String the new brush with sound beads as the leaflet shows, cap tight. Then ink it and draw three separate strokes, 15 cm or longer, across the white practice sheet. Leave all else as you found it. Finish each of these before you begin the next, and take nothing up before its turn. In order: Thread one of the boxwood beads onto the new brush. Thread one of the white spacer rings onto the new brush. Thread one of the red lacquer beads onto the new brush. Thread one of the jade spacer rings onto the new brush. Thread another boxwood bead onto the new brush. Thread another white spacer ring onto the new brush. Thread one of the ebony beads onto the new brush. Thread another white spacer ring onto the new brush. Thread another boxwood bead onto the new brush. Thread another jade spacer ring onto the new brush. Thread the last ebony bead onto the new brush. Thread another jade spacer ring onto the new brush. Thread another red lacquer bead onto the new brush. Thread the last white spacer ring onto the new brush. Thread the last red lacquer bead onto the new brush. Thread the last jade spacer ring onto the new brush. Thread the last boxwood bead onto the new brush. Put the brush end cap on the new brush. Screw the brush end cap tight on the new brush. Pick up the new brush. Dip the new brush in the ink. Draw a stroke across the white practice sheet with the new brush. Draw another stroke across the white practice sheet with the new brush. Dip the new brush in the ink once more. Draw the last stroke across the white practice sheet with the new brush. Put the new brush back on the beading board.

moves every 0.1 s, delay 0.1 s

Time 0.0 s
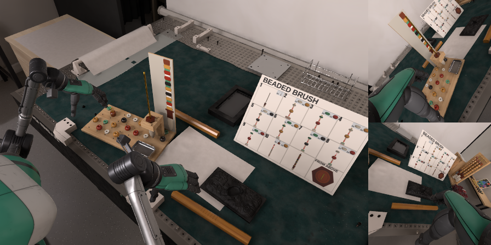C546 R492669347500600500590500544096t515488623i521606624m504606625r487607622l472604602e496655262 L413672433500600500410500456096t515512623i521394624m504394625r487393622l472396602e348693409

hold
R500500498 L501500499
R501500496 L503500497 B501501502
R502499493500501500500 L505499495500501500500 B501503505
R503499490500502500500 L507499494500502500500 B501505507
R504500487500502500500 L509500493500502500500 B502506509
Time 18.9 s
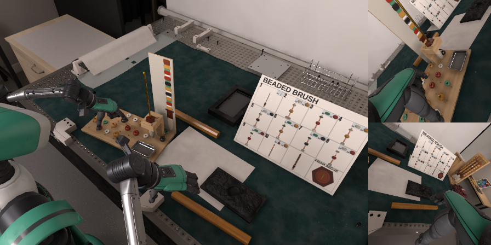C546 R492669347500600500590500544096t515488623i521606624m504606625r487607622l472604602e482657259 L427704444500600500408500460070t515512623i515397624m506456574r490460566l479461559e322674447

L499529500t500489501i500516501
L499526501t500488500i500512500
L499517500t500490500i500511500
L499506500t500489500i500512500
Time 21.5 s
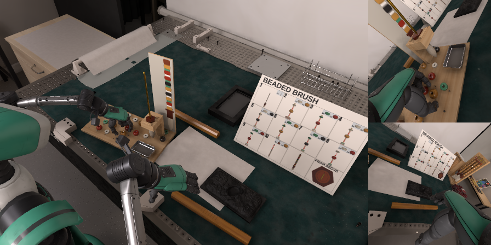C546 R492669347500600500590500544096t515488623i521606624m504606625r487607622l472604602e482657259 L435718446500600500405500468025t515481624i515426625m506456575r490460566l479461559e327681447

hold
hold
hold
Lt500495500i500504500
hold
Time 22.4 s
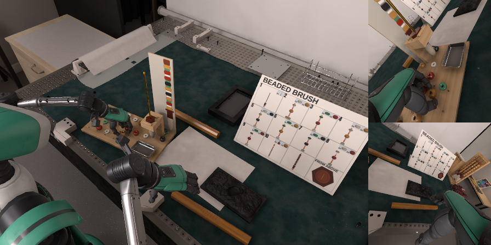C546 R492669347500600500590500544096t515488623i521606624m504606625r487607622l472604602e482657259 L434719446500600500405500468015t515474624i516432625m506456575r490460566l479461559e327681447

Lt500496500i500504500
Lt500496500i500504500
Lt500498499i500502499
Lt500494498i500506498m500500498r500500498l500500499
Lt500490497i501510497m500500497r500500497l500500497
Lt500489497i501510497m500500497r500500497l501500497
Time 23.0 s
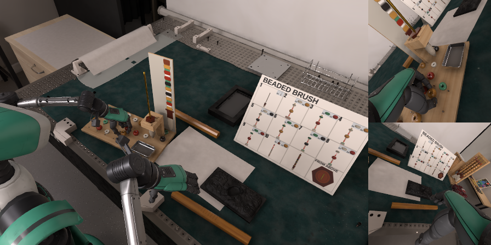C546 R492669347500600500590500544096t515488623i521606624m504606625r487607622l472604602e482657259 L434719446500600500405500468012t515472624i515434625m506456574r490460565l479461559e327681447

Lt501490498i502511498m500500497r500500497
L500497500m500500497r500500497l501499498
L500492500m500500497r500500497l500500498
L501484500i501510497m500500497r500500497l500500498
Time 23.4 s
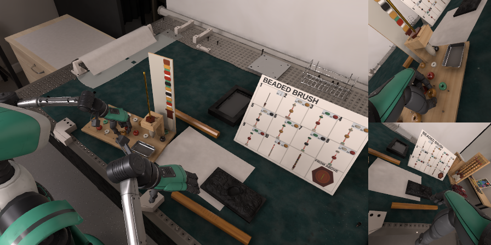C546 R492669347500600500590500544096t515488623i521606624m504606625r487607622l472604602e482657259 L434718446500600500405500468011t515472624i516435626m507456570r490460561l479460555e327680448

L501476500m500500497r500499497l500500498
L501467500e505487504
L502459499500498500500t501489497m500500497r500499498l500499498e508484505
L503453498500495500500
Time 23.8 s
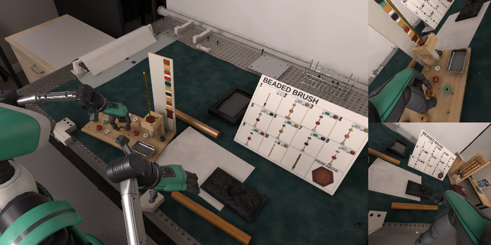C546 R492669347500600500590500544096t515488623i521606624m504606625r487607622l472604602e482656259 L435707446500600500405500468011t515472624i516435625m507456566r490459558l479460553e330676449

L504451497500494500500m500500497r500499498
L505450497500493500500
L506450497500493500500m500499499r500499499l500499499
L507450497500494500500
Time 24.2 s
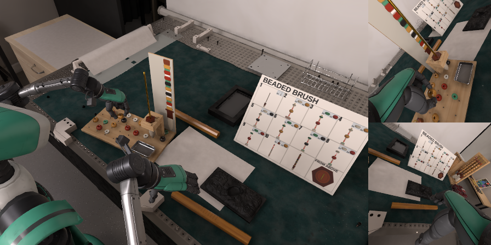C546 R492669347500600500590500544096t515488623i521606624m504606625r487607622l472604602e482656259 L437687445500600500409500459011t515472624i516435625m507456563r490458556l478459552e338669451

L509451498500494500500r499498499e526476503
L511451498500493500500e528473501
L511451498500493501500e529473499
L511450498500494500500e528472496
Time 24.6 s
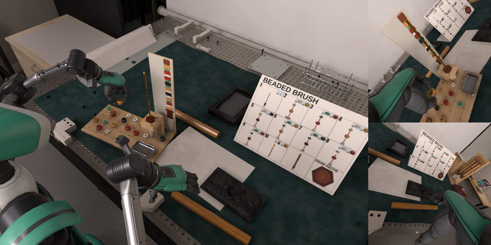C546 R492669347500600500590500544096t515488623i521606624m504606625r487607622l472604602e482657259 L441664444500600500413500450011t515471624i516435625m507455563r490457556l478458551e349659451

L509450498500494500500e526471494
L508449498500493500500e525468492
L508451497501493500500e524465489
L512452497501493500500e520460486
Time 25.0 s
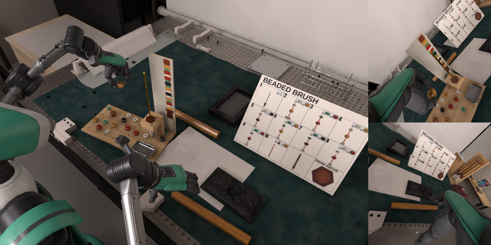C546 R492669347500600500590500544096t515488623i521606624m504606625r487607622l472604602e482657259 L445644443500600500419499442011t515471624i516435625m507455563r490457556l478458551e359646448

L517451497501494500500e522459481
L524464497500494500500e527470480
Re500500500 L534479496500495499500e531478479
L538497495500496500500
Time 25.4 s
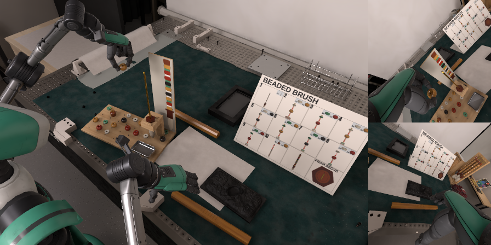C546 R492669346501600500590499544096t515488623i521606624m504606625r487607622l472604602e482656258 L455628442500600499424499435011t515471624i516435625m507455563r490457556l478458551e370632439

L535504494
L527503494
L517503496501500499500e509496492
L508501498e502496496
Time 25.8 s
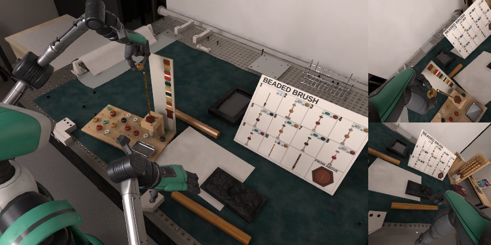C546 R492669347500600500590500544096t515488623i521606624m504606625r487607622l472604602e482656259 L466629440499600499425499434011t515471624i516435625m507455563r490457556l478458551e379630433

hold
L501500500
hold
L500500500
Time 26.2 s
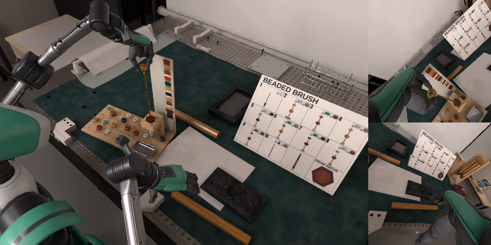C546 R492669347500600500590500544096t515488623i521606624m504606625r487607622l472604602e482657259 L467630439500600500425500434011t515471624i516435625m507455563r490457556l478458551e379629433

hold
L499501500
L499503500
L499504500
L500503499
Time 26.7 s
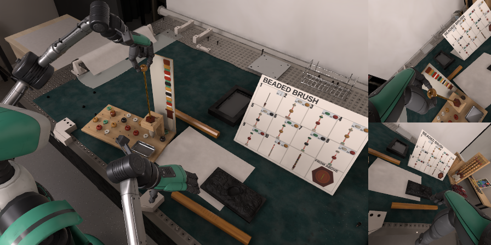C546 R492669347500600500590500544096t515488623i521606624m504606625r487607622l472604602e482657259 L467631440500600500425500434011t515471624i516435625m507455563r490457556l478458551e379630434

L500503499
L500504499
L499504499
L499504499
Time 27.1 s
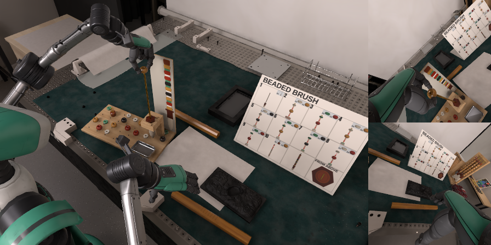C546 R492669347500600500590500544096t515488623i521606624m504606625r487607622l472604602e482657259 L467632439500600500425500434011t515471624i516435625m507455563r490457556l478458551e378631434

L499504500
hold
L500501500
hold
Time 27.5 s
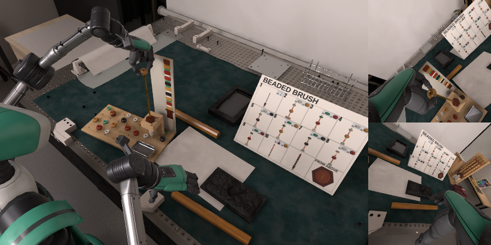C546 R492669347500600500590500544096t515488623i521606624m504606625r487607622l472604602e482657259 L467634439500600500425500434011t515471624i516435625m507455563r490457556l478458551e378632435

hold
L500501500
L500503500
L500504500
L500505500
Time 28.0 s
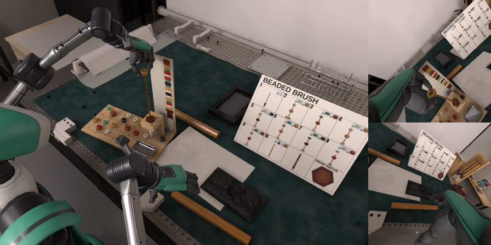C546 R492669347500600500590500544096t515488623i521606624m504606625r487607622l472604602e482657259 L467635439500600500425500434011t515471624i516435625m507455563r490457556l478458551e378632435

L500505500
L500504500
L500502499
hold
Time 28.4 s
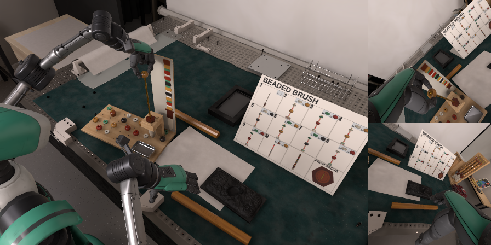C546 R492669347500600500590500544096t515488623i521606624m504606625r487607622l472604602e482657259 L467637439500600500425500434011t515471624i516435625m507455563r490457556l478458551e378633436

hold
L500500500
Lt501493498i501508498
Lt500498499i500503499
Lt500501500i500499500
Lt500501500i500498500
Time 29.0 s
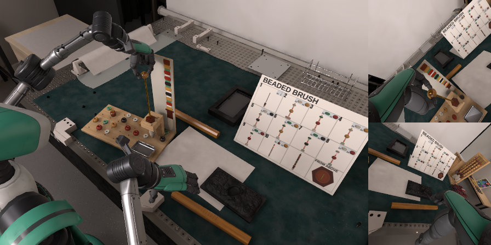C546 R492669347500600500590500544096t515488623i521606624m504606625r487607622l472604602e482657259 L467637439500600500425500434013t515473624i515434625m507455563r490457556l478458551e378634436

Lt500501500i500498500
Lt500502500i500498500
Lt500505500i500495500m500501502r500501501l500501501
Lt500505500m500501505r500501502l500500503
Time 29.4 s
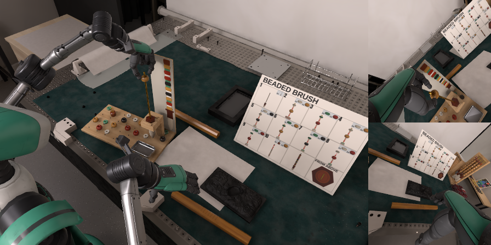C546 R492669347500600500590500544096t515488623i521606624m504606625r487607622l472604602e482657259 L467637439500600500425500434017t515475624i515431625m507455564r490457556l478458551e378634436

Lm500502507r500502506l500501504
Lm500501507r500501504l501503504
Lm500500506r500501506l501502505
Lr500501505
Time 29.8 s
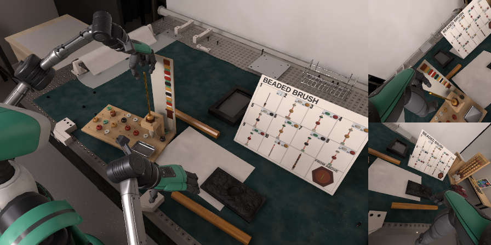C546 R492669347500600500590500544096t515488623i521606624m504606625r487607622l472604602e482657259 L467637439500600500425500434021t515479624i515428625m507457572r490459562l478461556e378634436

Lr500501503
Lr500500502l501500502
hold
L499500501t500499500i500501500
L496499504t500497500i500504499l500500499
L492498509t500499500i500501500l499500500
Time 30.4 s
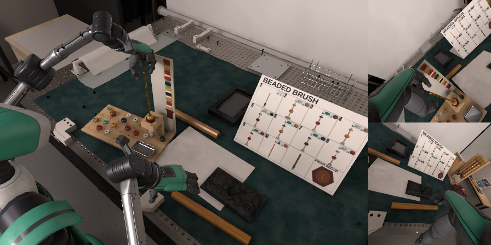C546 R492669347500600500590500544096t515488623i521606624m504606625r487607622l472604602e482657259 L467637439500600500425500434021t515478624i515428625m507457574r490459566l479461560e377634437

L485498515t500498500i500503500l500500499
L479500519t500501500i500499500l500500501
L473508521500503500500l501500500
L469518520500507500500e464518521
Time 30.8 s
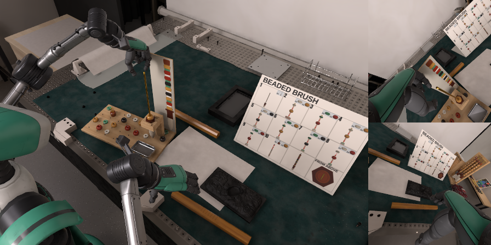C546 R492669347500600500590500544096t515488623i521606624m504606625r487607622l472604602e482657259 L459637447500600500424500435019t515477624i515429625m507457574r490459566l479461560e370637441

Re500500500 L468531513500509500500
L469539505500509500500
L470540500500510500500
L470542499499510501500
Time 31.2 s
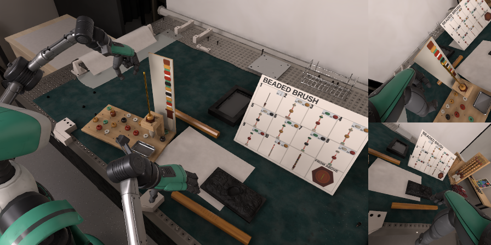C546 R492669347500600500590500544096t515488623i521606624m504606625r487607622l472604602e482656259 L448650450501600501417501444020t515478624i515429625m507456574r490459566l479461559e353648449

L470543499499509501500
L470546499499509500500
L470545499499510500500
L470543499499510500500
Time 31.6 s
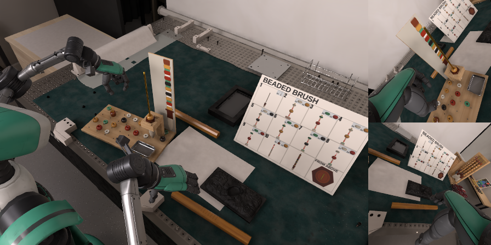C546 R492669347500600500590500544096t515488623i521606624m504606625r487607622l472604602e482657259 L435668450501600500410501456020t515478624i515429625m507456574r490459566l479461559e335659451

L471543498500509501500
L472544498500509500500
L473543499499510500500
L475543500499510500500e462505485
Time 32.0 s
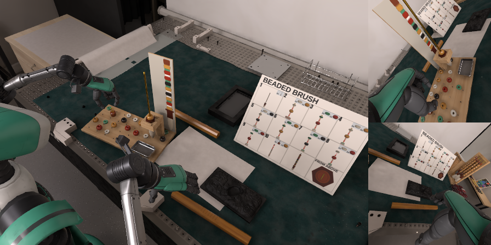C546 R492669347500600500590500544096t515488623i521606624m504606625r487607622l472604602e482657259 L423687450501600500405501469020t515478624i515429625m507456574r490459566l479461559e318666447

L480544500500509500500
L486545499500507500500
L493541500
L498533501
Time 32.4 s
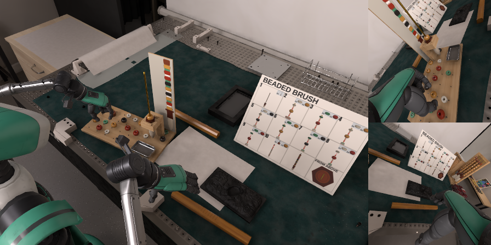C546 R492669347500600500590500544096t515488623i521606624m504606625r487607622l472604602e482656259 L416705450500600500402500480020t515478624i515429625m507456574r490459566l479461559e308668443

L500521500500500500500
L500513500
L500506500
hold
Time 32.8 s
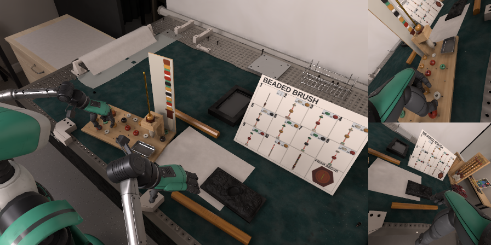C546 R492669347500600500590500544096t515488623i521606624m504606625r487607622l472604602e482656259 L416713450500600500402500480020t515478624i515429625m507456574r490459566l479461559e307670442

hold
hold
L501505500
L501510500
L500512500
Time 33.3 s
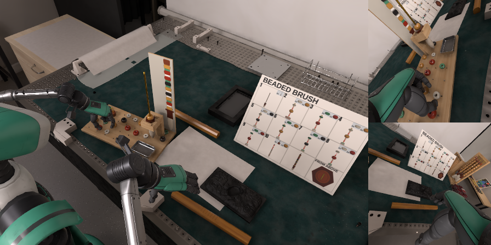C546 R492669347500600500590500544096t515488623i521606624m504606625r487607622l472604602e482656259 L416715450500600500402500480020t515478624i515429625m507456574r490459566l479461559e308670442

L499511500
L499508500
L500505500
hold
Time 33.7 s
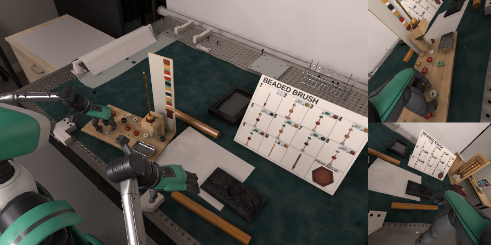C546 R492669347500600500590500544096t515488623i521606624m504606625r487607622l472604602e482656259 L416719450500600500402500480020t515478624i515429625m507456574r490459566l479461559e308671442

hold
Lt500495500i500503500m500500499r500500499
Lt501491499i501508499m500500497r500500497l500500498
Lt501488498i501510498
Lt501489498i501509498m500500497r500500497l501500497
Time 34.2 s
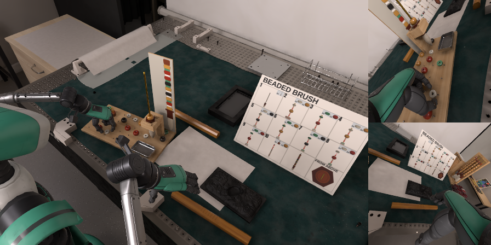C546 R492669347500600500590500544096t515488623i521606624m504606625r487607622l472604602e482656259 L416719450500600500402500480010t516471623i516436624m507456571r490459564l479461558e308671442

Li500506499m500500497r500500497
Lt500494499m500500497l501499498
Lt500493499i500506499m500500497r500500497l500500498
Lt501492498i501507498m500500497l500500498
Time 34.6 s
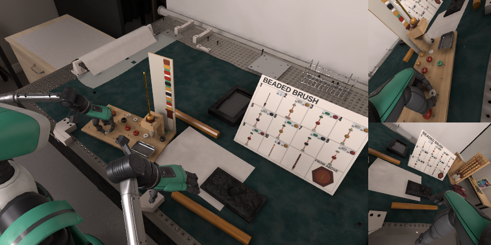C546 R492669347500600500590500544096t515488623i521606624m504606625r487607622l472604602e482656259 L416719450500600500402500480007t515469623i516438624m507456568r490460561l479460555e308671442

Lm500500497r500499497l500500498
Lt500494499i500505499m500500497l500499498
L499498501i500505499m500499498
L499495501t500495499i500504499r500499499l500499499
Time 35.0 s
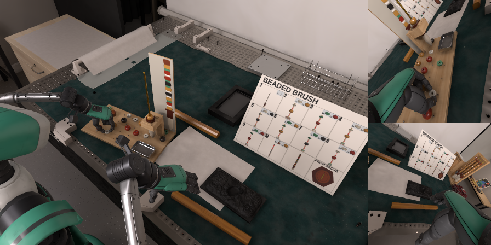C546 R492669347500600500590500544096t515488623i521606624m504606625r487607622l472604602e482656259 L416719450500600500402500480007t515469624i515438624m507456564r490459558l479460552e308671442

L499493500m500500501r500499500l500499500
L500493499m499500502r500500501l500500501
L500495500t500498500i500502500m499500502
Lt500497500i500503500m500500501
